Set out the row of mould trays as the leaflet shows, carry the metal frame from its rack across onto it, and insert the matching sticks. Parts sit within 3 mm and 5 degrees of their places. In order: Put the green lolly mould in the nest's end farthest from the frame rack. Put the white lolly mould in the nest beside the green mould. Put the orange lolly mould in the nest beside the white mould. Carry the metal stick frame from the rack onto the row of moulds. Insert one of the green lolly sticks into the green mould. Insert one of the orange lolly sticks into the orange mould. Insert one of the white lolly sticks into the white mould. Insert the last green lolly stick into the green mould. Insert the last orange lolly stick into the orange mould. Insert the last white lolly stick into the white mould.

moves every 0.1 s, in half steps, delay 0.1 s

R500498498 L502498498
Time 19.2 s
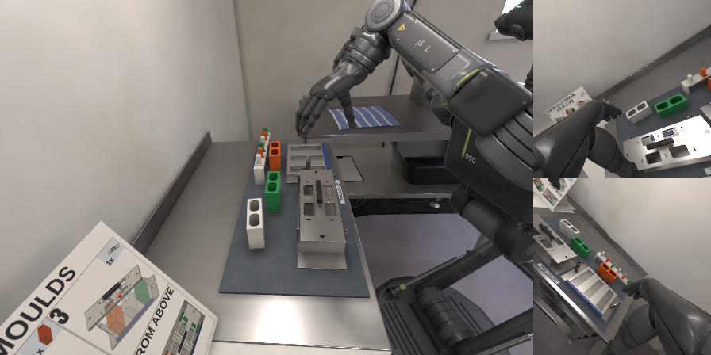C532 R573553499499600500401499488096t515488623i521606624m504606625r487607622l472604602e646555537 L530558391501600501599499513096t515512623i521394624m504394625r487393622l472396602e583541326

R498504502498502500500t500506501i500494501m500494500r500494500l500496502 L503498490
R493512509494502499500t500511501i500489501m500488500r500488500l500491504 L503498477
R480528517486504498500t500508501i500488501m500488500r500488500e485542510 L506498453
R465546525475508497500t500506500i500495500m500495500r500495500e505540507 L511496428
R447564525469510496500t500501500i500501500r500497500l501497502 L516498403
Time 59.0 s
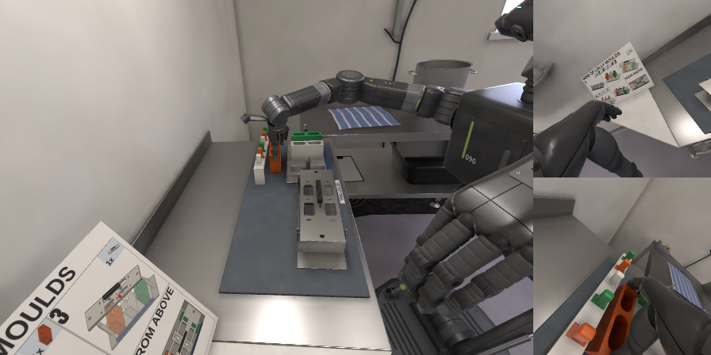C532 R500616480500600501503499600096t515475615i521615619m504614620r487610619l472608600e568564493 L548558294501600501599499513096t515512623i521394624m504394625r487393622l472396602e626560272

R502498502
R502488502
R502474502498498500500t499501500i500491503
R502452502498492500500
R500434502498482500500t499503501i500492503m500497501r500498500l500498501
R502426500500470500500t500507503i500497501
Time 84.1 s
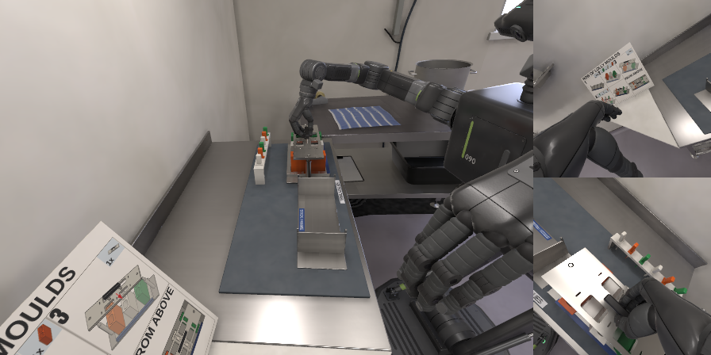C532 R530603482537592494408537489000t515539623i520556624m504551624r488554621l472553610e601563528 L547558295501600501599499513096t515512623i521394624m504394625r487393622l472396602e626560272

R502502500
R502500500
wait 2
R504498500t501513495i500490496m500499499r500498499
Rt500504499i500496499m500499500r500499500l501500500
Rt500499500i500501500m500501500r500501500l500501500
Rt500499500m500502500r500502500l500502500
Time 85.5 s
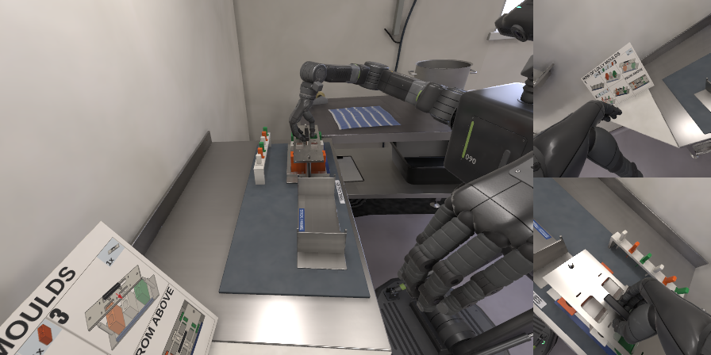C532 R530604481537593493408536489018t515529624i521565624m504561624r488563621l472564610e601564528 L548558295501600501599499513096t515512623i521394624m504394625r487393622l472396602e626560272

Rt500495501i500513501m500509501l501508500
Ri500512501m500508501r500504500
Ri501511501m500507501
Ri501511501
R500504502m500505501
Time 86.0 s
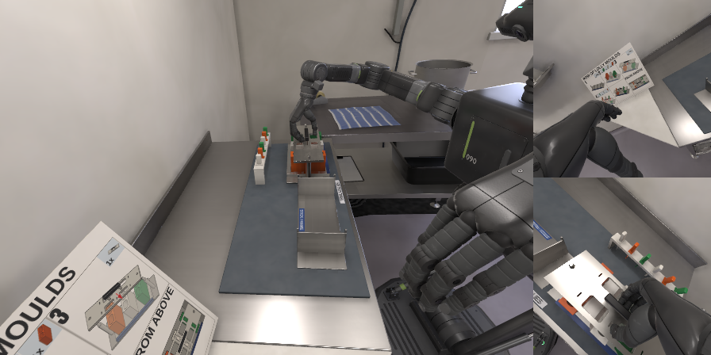C532 R531603481537593493407536489035t515522625i521574624m504571625r488571621l473574610e601564528 L548558295501600501599499513096t515512623i521394624m504394625r487393622l472396602e626560272

R496494502
R490482503i501509502
R484468502500498500500m500502501
R482456502498492502500i500499500m500498500e486478488
R484454500499482508500i499491500m500496500
R486458500500472512500i499489499
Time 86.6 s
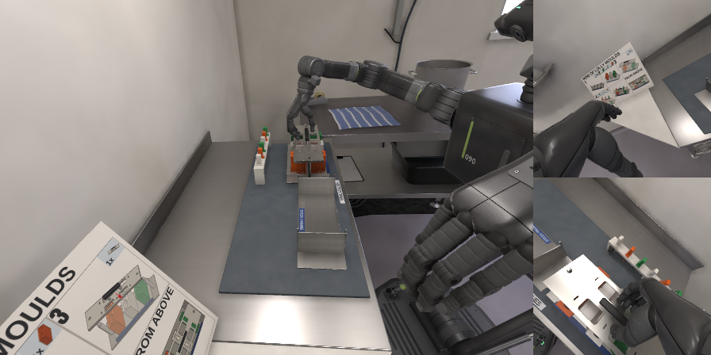C532 R527597482537593494408535486040t515522625i522581626m504574626r488572621l473574610e599561526 L547558295501600501599499513096t515512623i521394624m504394625r487393622l472396602e626560272

R485464496500464516500
R481466492500460516500
R474470489500460516500
R472474485500460516500
R471482481500460518500
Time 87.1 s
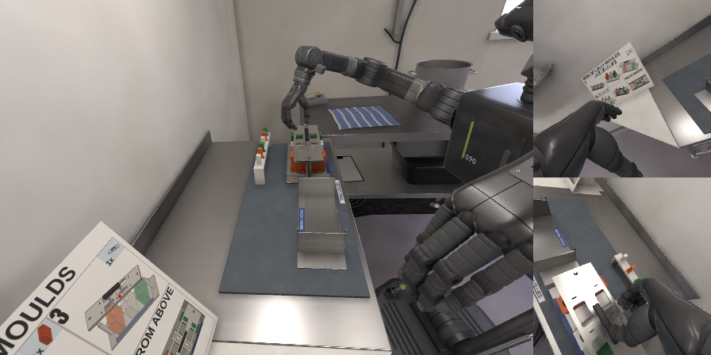C532 R523590481526596502411525462034t515522625i521572625m504571626r488572621l473574610e597560525 L548558295501600501599499513096t515512623i521394624m504394625r487393622l472396602e626560272

R471486479500460518500
R471492477500462516500
R471494475500462516500
R471496475498460516500e480498484
R471494477498460516500
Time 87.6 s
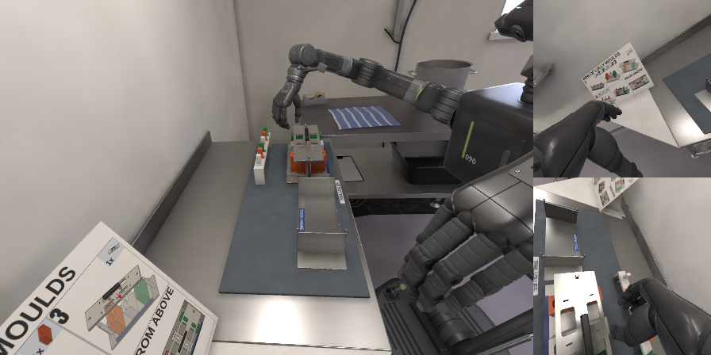C532 R515587476511599509425514435034t515522625i521572625m504571626r488572621l473574610e592560521 L548558295501600501599499513096t515512623i521394624m504394625r487393622l472396602e626560272

R469494482498460516500
R471498479500460518500
R469498480500460518500
R471498477500462518500
R471496479498462516500
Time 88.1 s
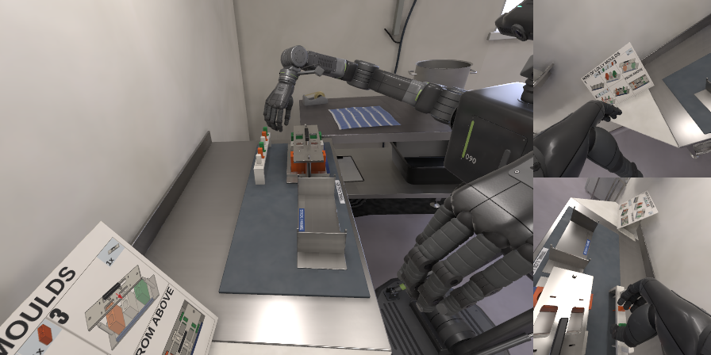C532 R506587470493599509452504412034t515522625i521572625m504571626r488572621l473574610e585560516 L548558295501600501599499513096t515512623i521394624m504394625r487393622l472396602e626560272

R471496477500460516500
R469494478500460516500
R469496476500460518500
R469496478500460518500e469498466
R469498480500460516500
